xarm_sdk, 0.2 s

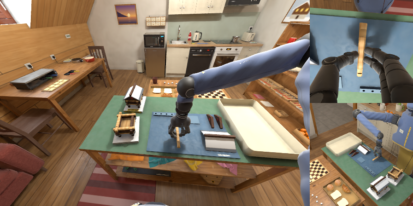R 527 -150 881, 0 -1 -100, 4 100 -1, 13, tips 0 -19 176, 15 17 178, -15 16 178. Base. Camera 141 -31 1478, 76 5 -65, 4 -100 -2
arm.set_servo_cartesian([526.5, -149.7, 881.1, -179.7, 0.0, 177.8])
arm.set_gripper_position(73)
arm.move_thumb(0.0, -19.1, 176.0)
arm.move_index(15.2, 16.6, 177.6)
arm.move_middle(-15.2, 16.3, 178.1)
base.move(0.0, 0.0, 0.0)

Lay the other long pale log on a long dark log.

arm.set_servo_cartesian([528.4, -138.3, 884.4, -179.8, -0.1, 178.3])
arm.set_gripper_position(0)
arm.move_thumb(0.0, -8.2, 171.9)
arm.move_index(15.2, 8.9, 175.2)
arm.move_middle(-15.2, 8.0, 175.3)
base.move(0.0, 0.1, 0.0)
